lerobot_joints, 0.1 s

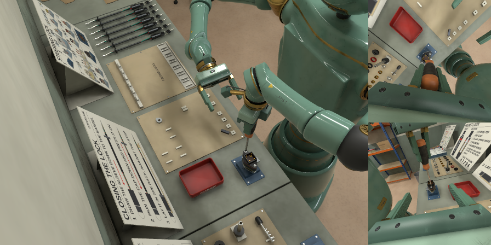R joints 67 64 -77 124 -60 37 -76, 387 -82 996, 2 94 -35, 100 -1 1, 95. L joints 123 24 -104 117 136 -91 54, 386 61 1037, 0 -1 -100, -87 -49 0, 29. Torso joints 304. Base. Camera 793 515 1919, -22 -52 -82, -89 45 -5
{"right_j1.pos": 67.4, "right_j2.pos": 64.1, "right_j3.pos": -77.1, "right_j4.pos": 124.4, "right_j5.pos": -60.1, "right_j6.pos": 37.4, "right_j7.pos": -76.2, "right_grip.pos": 87, "left_j1.pos": 123.2, "left_j2.pos": 24.4, "left_j3.pos": -104.2, "left_j4.pos": 116.8, "left_j5.pos": 135.8, "left_j6.pos": -91.5, "left_j7.pos": 54.2, "left_grip.pos": 26, "t1.pos": 303.9, "forward.pos": 0.0, "left.pos": 0.0, "turn_left.pos": 0.0}

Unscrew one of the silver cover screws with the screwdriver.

{"right_j1.pos": 67.3, "right_j2.pos": 64.0, "right_j3.pos": -77.1, "right_j4.pos": 124.4, "right_j5.pos": -60.1, "right_j6.pos": 37.5, "right_j7.pos": -76.3, "right_grip.pos": 87, "left_j1.pos": 118.0, "left_j2.pos": 25.1, "left_j3.pos": -98.5, "left_j4.pos": 116.7, "left_j5.pos": 135.7, "left_j6.pos": -98.5, "left_j7.pos": 29.9, "left_grip.pos": 0, "t1.pos": 303.9, "forward.pos": 0.0, "left.pos": 0.0, "turn_left.pos": 0.0}
